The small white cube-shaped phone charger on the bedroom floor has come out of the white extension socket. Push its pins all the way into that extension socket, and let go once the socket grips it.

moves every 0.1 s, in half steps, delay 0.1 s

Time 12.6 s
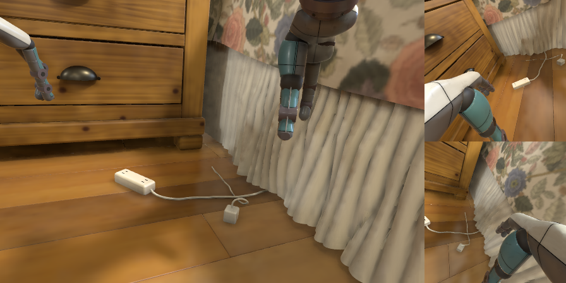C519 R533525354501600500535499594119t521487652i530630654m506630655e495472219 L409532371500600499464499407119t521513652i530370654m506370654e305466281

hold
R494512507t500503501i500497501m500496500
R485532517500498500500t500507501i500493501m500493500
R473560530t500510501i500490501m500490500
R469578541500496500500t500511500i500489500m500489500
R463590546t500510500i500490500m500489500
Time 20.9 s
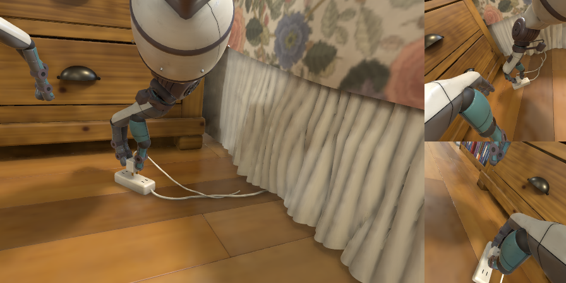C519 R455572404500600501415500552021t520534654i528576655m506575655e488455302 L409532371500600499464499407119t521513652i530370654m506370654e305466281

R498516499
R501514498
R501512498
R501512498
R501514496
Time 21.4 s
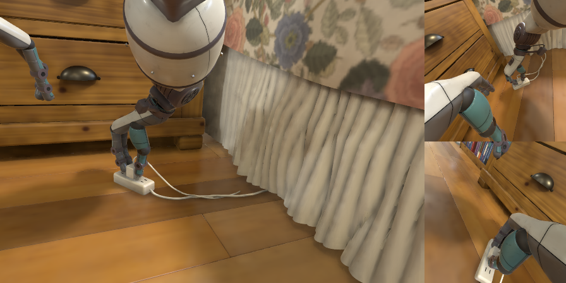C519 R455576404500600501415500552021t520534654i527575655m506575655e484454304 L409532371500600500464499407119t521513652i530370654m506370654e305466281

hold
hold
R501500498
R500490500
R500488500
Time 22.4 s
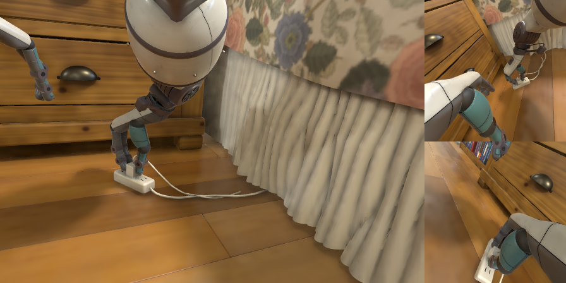C519 R455575404500600501415500552021t520534654i527576655m506575655e486454303 L409532371500600499464499407119t521513652i530370654m506370654e305466281

R500504500t502523493i501486495m500493497
R500508500t501500500i500499500m500499500
Rt500499500i500501500m500501500
hold
Rt500501500i500501500m500501500
R500496500t500500499m500501500
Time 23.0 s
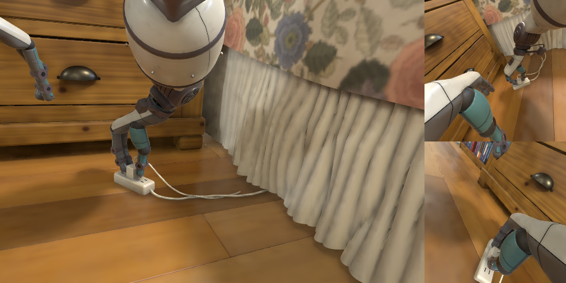C519 R455576404500600501415500552026t521531654i528578655m506577655e484454304 L409532371500600499464499407119t521513652i530370654m506370654e305466281

R500486500t500497499i499505499m500505499
R500470500t500495499i501510499m500509499e540502481
R501450498t501493499i501511499m500511499e561502471
R503432495t501493500i502510500m500511500
R502420484t501492500i501509500m500511500
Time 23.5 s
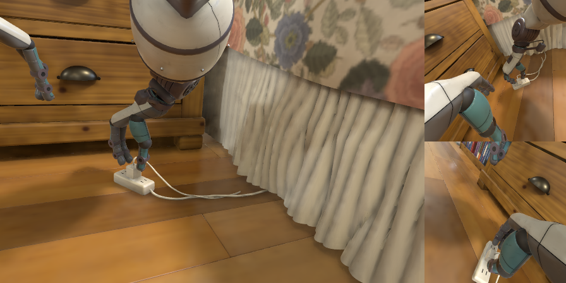C519 R455570404501600501415500552039t521526653i528586654m505585654e491454301 L409532371500600499464499407119t521513652i530370654m506370654e305466281

R503412474t500491500i501510500m500511500
R504412462t500492500i501510500m500510500
R503420455t500495500i501506500
R502438453498500501500t500498500e564490455
R501454463
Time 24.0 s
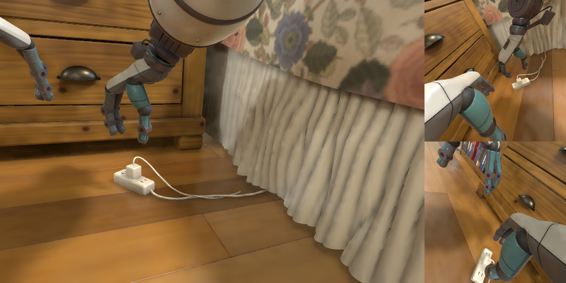C519 R455549397501600502415500552065t521515653i530600654m505601654e511454287 L409532371500600499464499407119t521513652i530370654m506370654e305466281

R504476478
R500490492
hold
hold
hold
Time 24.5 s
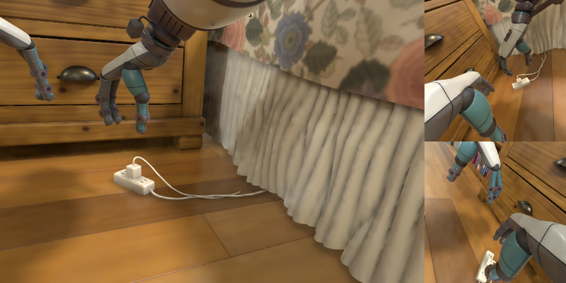C519 R455543391501600501415500552066t521514653i530601654m505601654e518453282 L409532371500600499464499407119t521513652i530370654m506370654e305466281

hold
hold
hold
hold
hold
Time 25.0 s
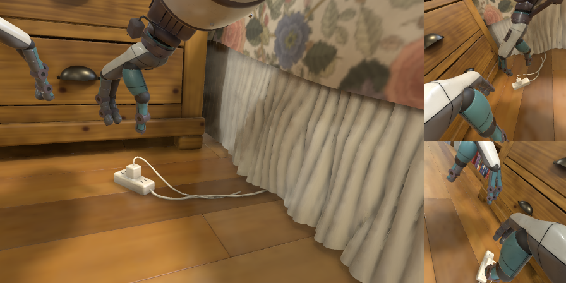C519 R455543391501600501415500552066t521514653i530601654m505601654e518452282 L409532371500600499464499407119t521513652i530370654m506370654e305466281

hold
hold
hold
hold
hold
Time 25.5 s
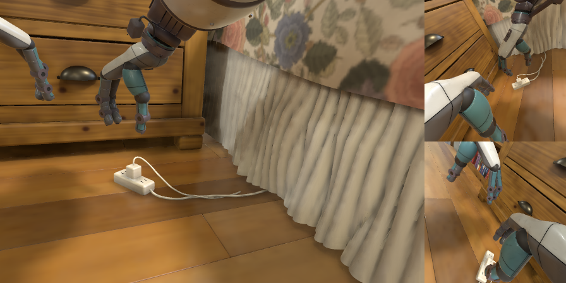C519 R455543391501600501415500552066t521514653i530601654m505601654e518452282 L409532371500600499464499407119t521513652i530370654m506370654e305466281

done
